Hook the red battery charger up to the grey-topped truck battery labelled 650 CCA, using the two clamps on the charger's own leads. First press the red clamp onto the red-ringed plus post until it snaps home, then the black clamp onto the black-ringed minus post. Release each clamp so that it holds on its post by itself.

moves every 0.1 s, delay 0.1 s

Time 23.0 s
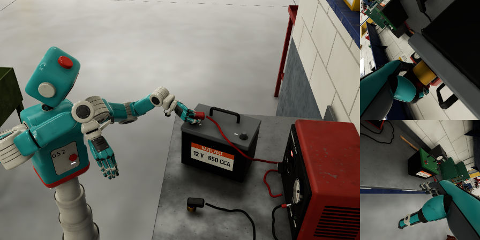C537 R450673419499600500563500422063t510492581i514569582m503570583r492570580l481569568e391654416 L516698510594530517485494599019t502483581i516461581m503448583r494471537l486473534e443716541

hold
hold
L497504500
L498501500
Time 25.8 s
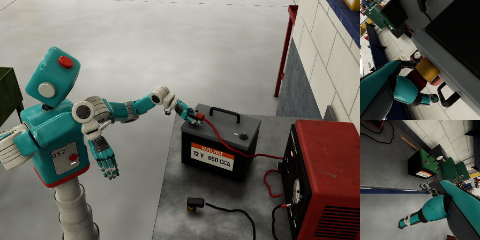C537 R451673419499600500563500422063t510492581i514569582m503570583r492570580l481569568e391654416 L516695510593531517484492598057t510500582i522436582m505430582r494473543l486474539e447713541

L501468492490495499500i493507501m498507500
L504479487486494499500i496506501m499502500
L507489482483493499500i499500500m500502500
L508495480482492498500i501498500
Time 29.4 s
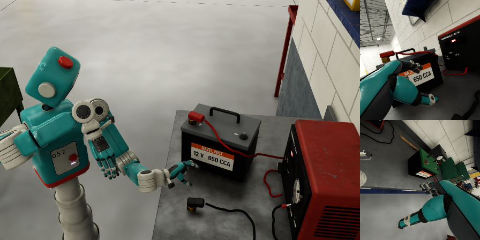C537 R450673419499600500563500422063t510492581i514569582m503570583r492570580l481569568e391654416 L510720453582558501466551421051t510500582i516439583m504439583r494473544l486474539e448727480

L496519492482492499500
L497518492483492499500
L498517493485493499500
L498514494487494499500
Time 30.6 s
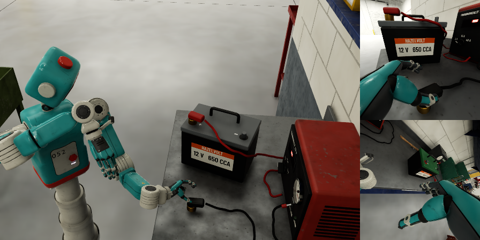C537 R450673419499600500563500422063t510492581i514569582m503570583r492570580l481569568e391654416 L510734448583555493484512402051t510500582i516439583m504439583r494473544l486474539e445724472

L503516500490495499500
L503516501493497500500
L503515502
L502509501
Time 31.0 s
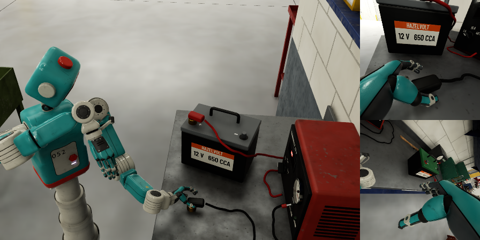C537 R450673419499600500563500422063t510492581i514569582m503570583r492570580l481569568e391654416 L512742447584554491490500401051t510500582i516439583m504439583r494473544l486474539e447723471

hold
hold
hold
L498499502t500493501i500505500m500505500
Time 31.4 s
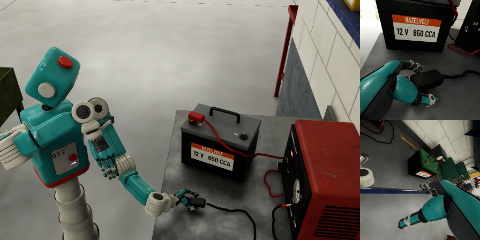C537 R450673419499600500563500422063t510492581i514569582m503570583r492570580l481569568e391654416 L513744447584554491490500401051t510500582i516439583m504439583r494473544l486474539e447722471

hold
Li500505500m500505500
Lt500496500i500505500m500505500
Li500505500m500505500
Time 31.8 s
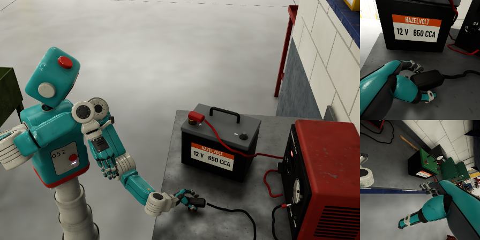C537 R450673419499600500563500422063t510492581i514569582m503570583r492570580l481569568e391654416 L513744447584554491490500401039t510494583i516444583m504444583r494473544l486474539e447723471

Lt500497500i500505500m500505500
Lt500496500i500505500m500506500
Li500505500m500506500
Lt500496500i500505500m500506500
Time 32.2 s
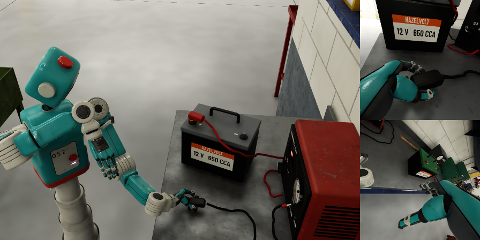C537 R450673419499600500563500422063t510492581i514569582m503570583r492570580l481569568e391654416 L513744447584554491490500401029t510490582i516451583m504451583r494473544l486474539e447723471

Lt500501500i500506500m500502500
Lt501488498i499506499m500506498r500500499
Lt502475492i498510497m500511495r500500498l500500499
Lt503466486i498514495m499515493l500500498
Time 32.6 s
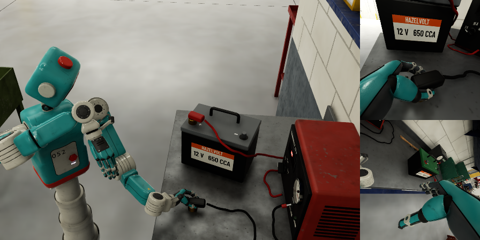C537 R450673419499600500563500422063t510492581i514569582m503570583r492570580l481569568e391654416 L513744447584554491490500401026t510490582i516454583m504454583r494473544l486474539e447723471

Lr500500498
Lt503468486i498517494m499517493r500500498
L499492502l501500498
L502480503r500500498
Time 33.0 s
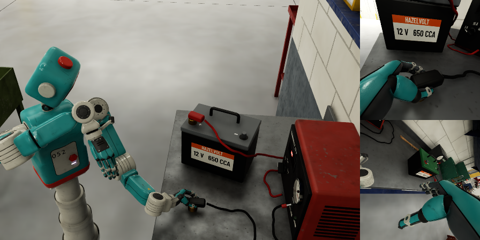C537 R450673419499600500563500422063t510492581i514569582m503570583r492570580l481569568e391654416 L513743447584554491490500401024t510488582i515453583m502454583r494473541l486474537e447723471

L504467506500501500500
L506456509500504500500
L508450511500507499500
L510448513500509499500t501468486r499500498l500500499e517495509
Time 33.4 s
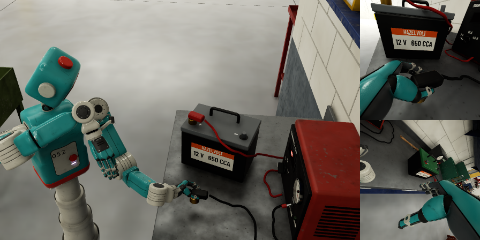C537 R450673419499600500563500422063t510492581i514569582m503570583r492570580l481569568e391654416 L515729450583554488486500401024t511488582i514454583m502454583r494473540l487474536e449723473

L513449514500510499500e523490511
L515450516500510500500e523486509
L517452518500509500500e520483504
L520455521500509499500e520481503
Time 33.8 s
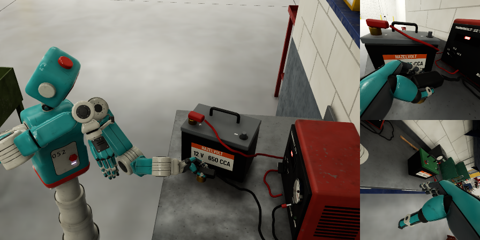C537 R450673419499600500563500422063t510492581i514569582m503570583r492570580l481569568e391654416 L522708455581554476472500404024t510489582i514454583m501455583r493473539l486474535e458718477

L523459524500510499500
L527464528500510499500
L531472531500509500500t500467486m502515493r500500498l500499499
L534481534500509500500
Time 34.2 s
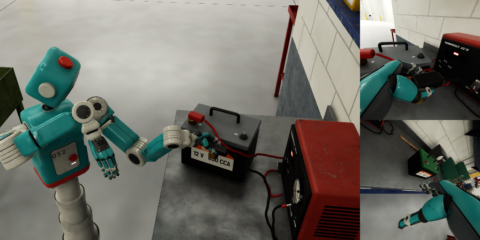C537 R450673419499600500563500422063t510492581i514569582m503570583r492570580l481569568e391654416 L533692466577554465458500409024t510489582i514454583m501455583r493473539l486474535e467709481

L535487536500509499500
L535490536500509499500
L532493532499508500500
L528497526499507500500t508468486m499517492r500499499l500499500
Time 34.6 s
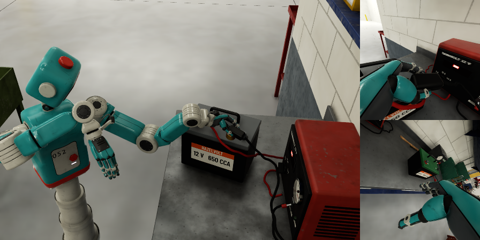C537 R450673419499600500563500422063t510492581i514569582m503570583r492570580l481569568e391654416 L549686480571554455447500415023t503488582i515455583m504453583r493473538l486473534e474700490

L523502519500504499500
L518505512t511468487m499518492
L510504506
L502502502500500500500
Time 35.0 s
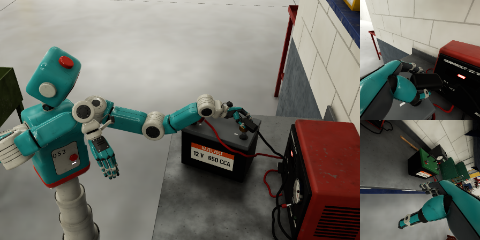C537 R450673419499600500563500422063t510492581i514569582m503570583r492570580l481569568e391654416 L560687487569553451442500418024t505488582i515455583m503453583r493472537l486473534e476692493

hold
hold
hold
L497499501t508467485m500517492
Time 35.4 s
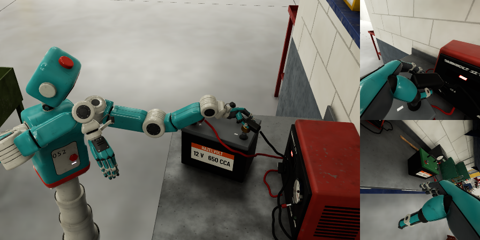C537 R450673419499600500563500422063t510492581i514569582m503570583r492570580l481569568e391654416 L561688487569554451442500418024t507488582i515455583m503454583r493472537l486473534e476692493

hold
L496501499
L495503498
L495504498t504468486
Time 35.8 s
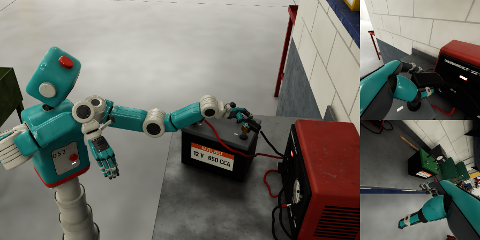C537 R450673419499600500563500422063t510492581i514569582m503570583r492570580l481569568e391654416 L561688487569554451442500418024t511488582i514454583m502454583r493472537l486472534e476693493

L495504499
L496504500
L496504500
L496503500
